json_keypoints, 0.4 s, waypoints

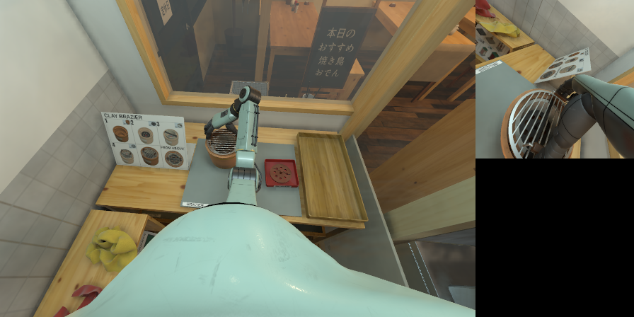R 682 7 191, 0 0 -100, 16 99 0, 115, tips 20 -25 140, 28 133 145, 6 133 147, -16 127 145. Camera 100 -7 876, 55 -6 -84, -10 -99 0
{"arm": {"points": [682.4, 7.1, 311.0, 672.0, -60.0, 191.2, 693.0, 73.5, 190.9], "thumb": [19.9, -25.3, 140.5], "index": [27.5, 133.4, 144.8], "middle": [5.8, 132.5, 146.6], "ring": [-16.0, 127.1, 144.9]}}

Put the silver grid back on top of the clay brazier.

{"arm": {"points": [682.9, 7.4, 304.9, 672.1, -60.0, 185.2, 693.6, 73.5, 184.6], "thumb": [16.9, -18.3, 142.5], "index": [26.5, 115.4, 149.8], "middle": [5.7, 123.9, 148.1], "ring": [-15.0, 122.3, 146.0]}}
